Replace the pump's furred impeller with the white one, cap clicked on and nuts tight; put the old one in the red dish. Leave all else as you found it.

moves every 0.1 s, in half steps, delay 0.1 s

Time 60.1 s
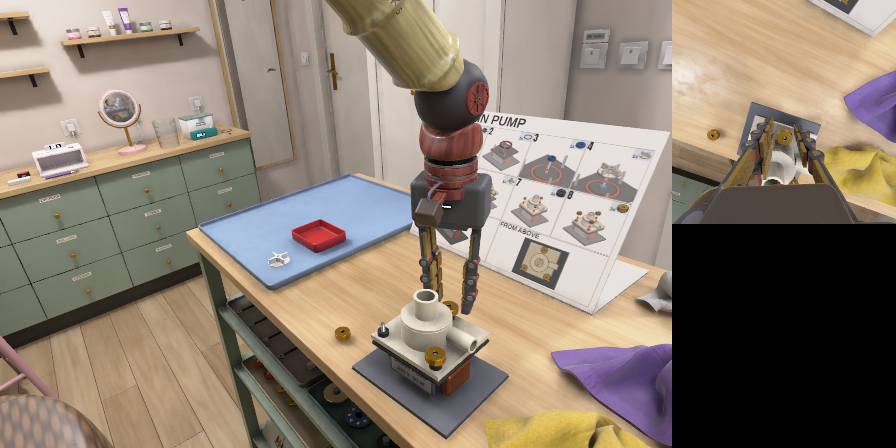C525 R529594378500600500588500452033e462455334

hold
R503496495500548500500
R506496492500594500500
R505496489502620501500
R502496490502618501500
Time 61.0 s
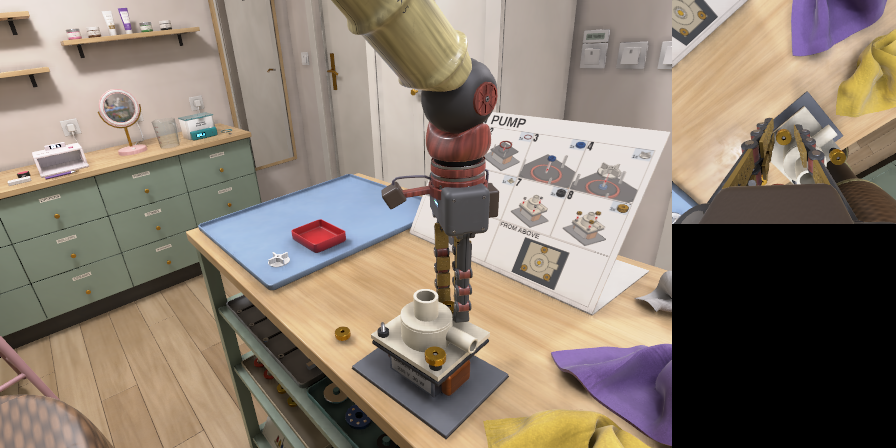C525 R530593375500600500497500400033e462455333

R497498500500478500500
R497496505500418500500
R497496508500386500500
R494496508498382499500
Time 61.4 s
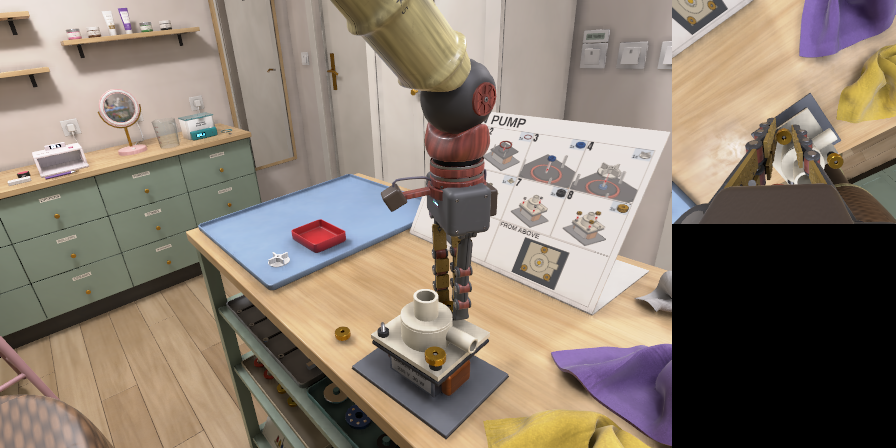C525 R530594376500600500522500403023e462455333

R494496505500396497492
R495496504501414498509
R496496502500436500500
R497496500500462500500
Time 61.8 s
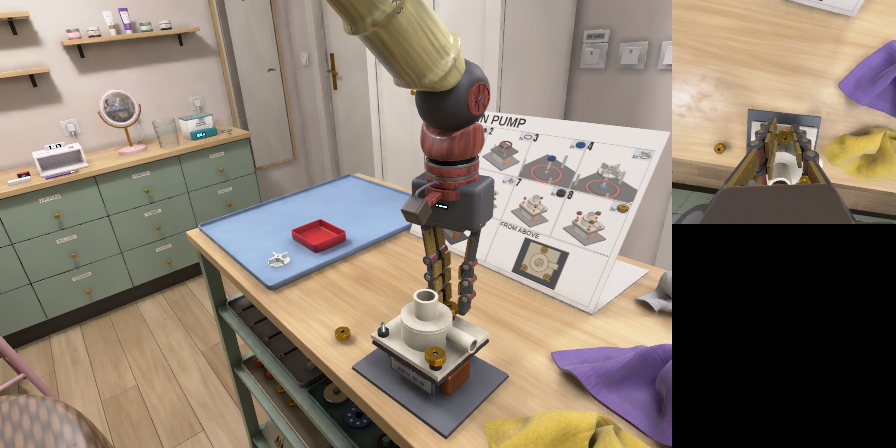C525 R529594377500600500579500439022e462455334

R500496497500522500500
R505496493502582501500
R504498491502614501500
R504498488502618501500
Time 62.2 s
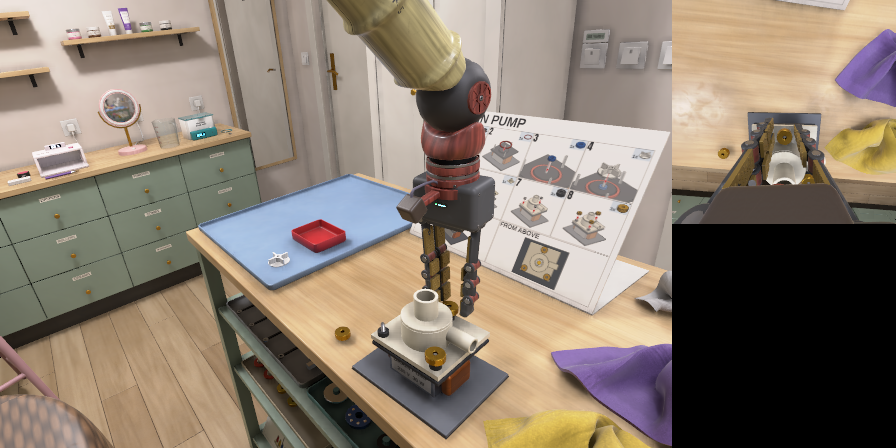C525 R530593377500600500561500421032e462455334

R501498488500604500500
R500496490500586500486
R499496494502564501500
R498496496502538501500
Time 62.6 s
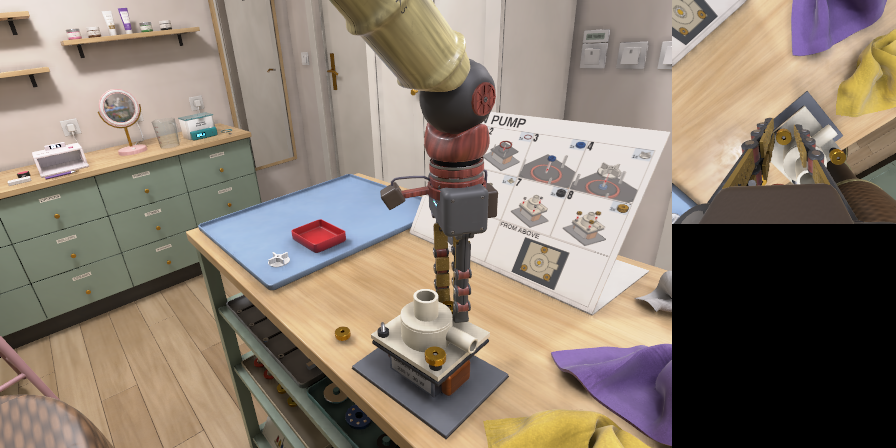C525 R530594375500600500497500400032e462455333

R497496500500478500500
R499496504498418499500
R497496508498386499500
R493498507500382500500
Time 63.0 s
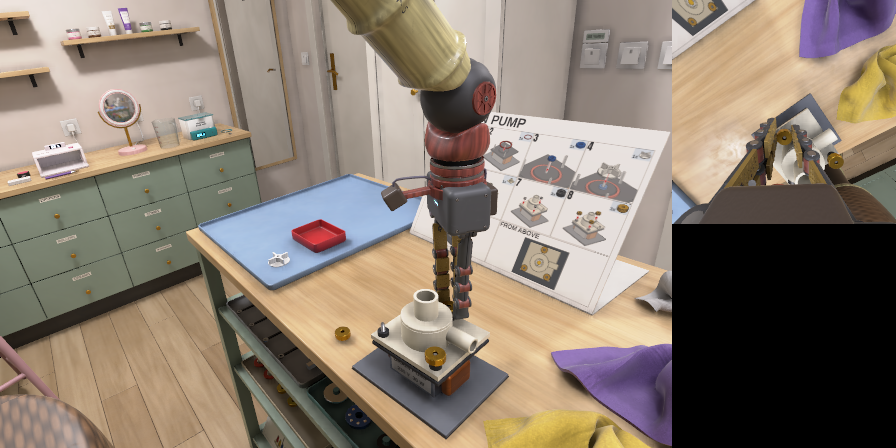C525 R530593376500600500522500402023e462455333

R492498504500396500500
R493498503500414500509
R493498500500436500500
R496498499500462500500
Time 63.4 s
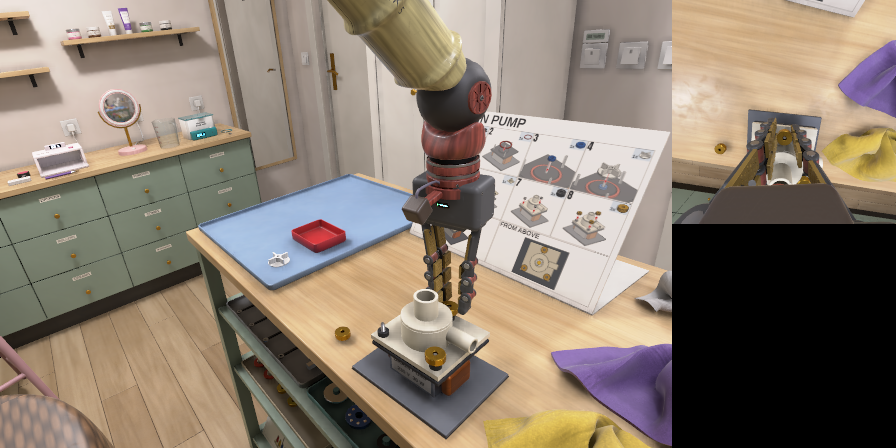C525 R529593378500600500579500438023e462455334

R501498496500520500500
R505496493500580500500
R505496489502614501500
R505496489502620501500
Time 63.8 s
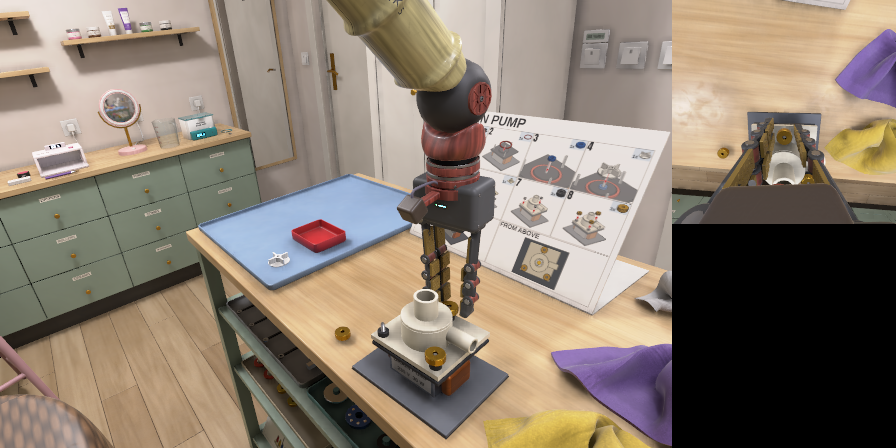C525 R529594377500600500569500428032e462455334

R502496490502604501500
R500496493500586500486
R497496493500564500500
R498496496500538500500
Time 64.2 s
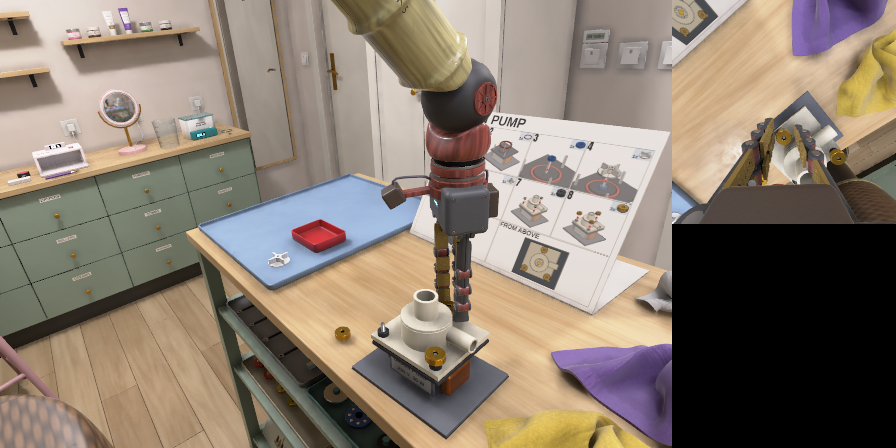C525 R530593376500600500497500400032e462455333

R498498499500478500500
R498498506500420500500
R497498508498386499500
R494498508498380499500
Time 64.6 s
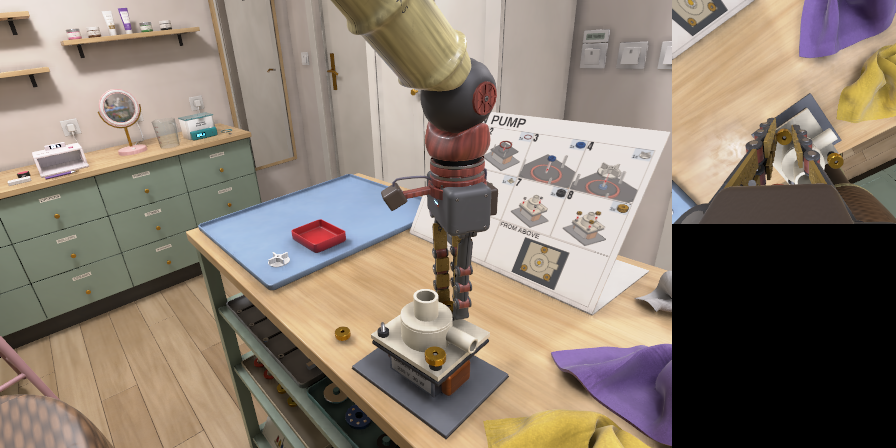C525 R530593376500600500521500402024e462455333

R492498504500394500492
R492498501500414500515
R493498500500436500509
R495498497500462500500
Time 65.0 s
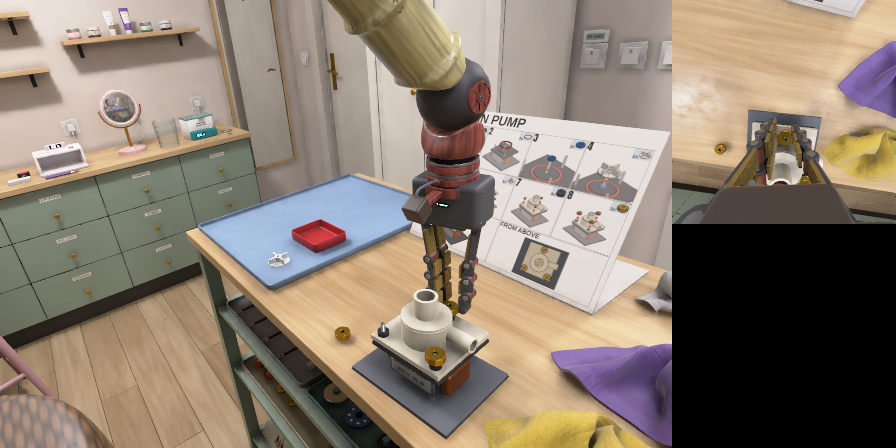C525 R529593378500600500579500439023e462455334

R499498494500522500500
R503498492502582501500
R506496492502614501500
R505496489502618501500
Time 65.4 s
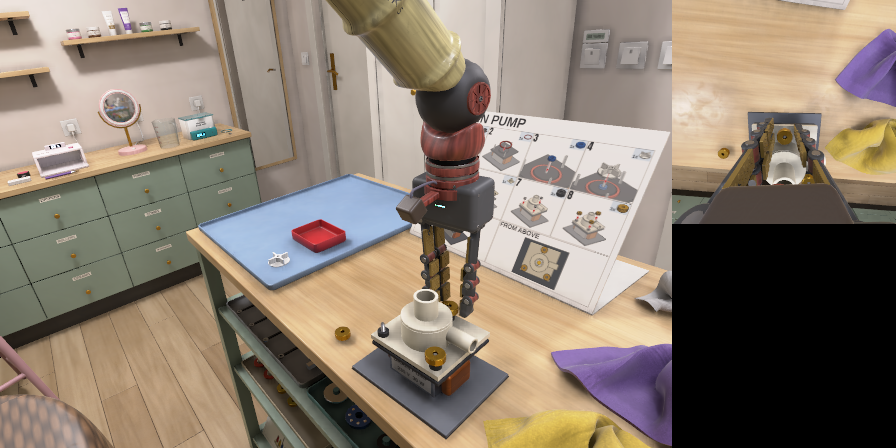C525 R529594377500600500561500421032e462455334

R502496490500604500500
R500496490500586500486
R497496493500564500500
R499496494502538501500
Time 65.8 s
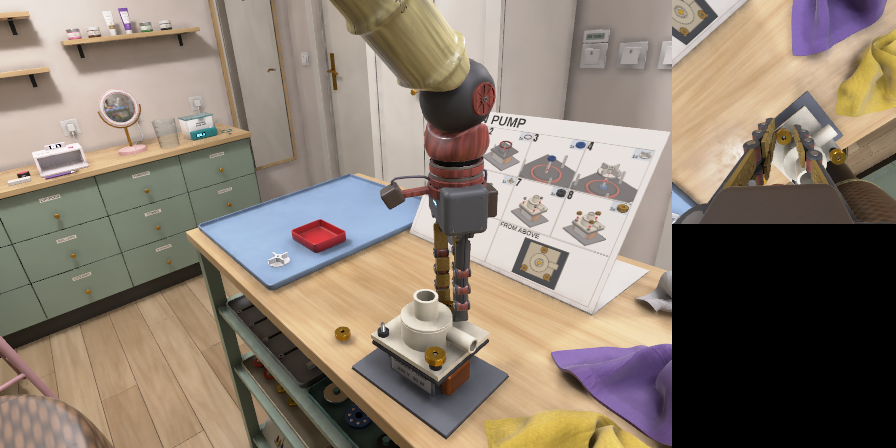C525 R530593376500600500503500400029e462455333

R500496500500478500500
R499496504500420500500
R497496508498384499500
R495496507498380499492
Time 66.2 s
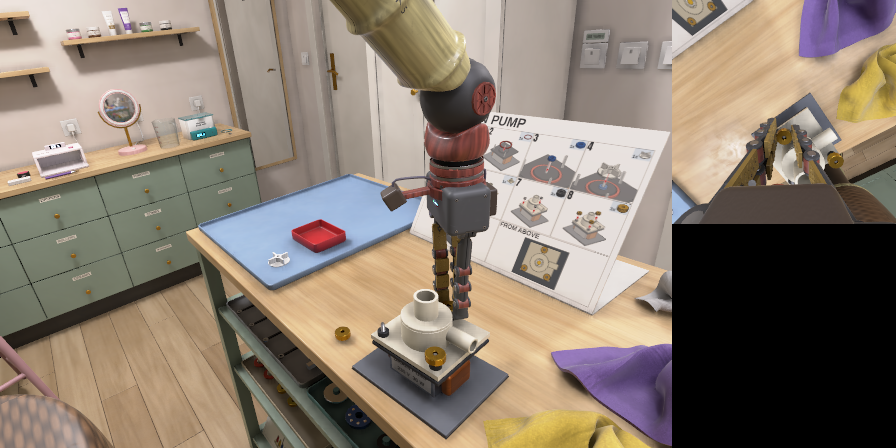C525 R530593376500600500522500402024e462455333

R494496505500396500500
R495496504500416500515
R496496502500436500508
R497496500500462500500
